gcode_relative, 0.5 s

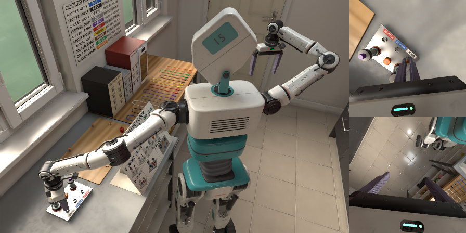R 330 -344 417, 0 0 -100, 0 100 0, 128. L -106 750 61, 0 0 -100, -96 -28 0, 11. Base. Camera -815 407 1156, 74 -16 -65, -19 -98 3

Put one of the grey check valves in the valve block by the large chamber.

T2 G91 G1 X-0.2 Y-0.1 Z-5.6 A0.0 B0.0 C0.0 S0.5
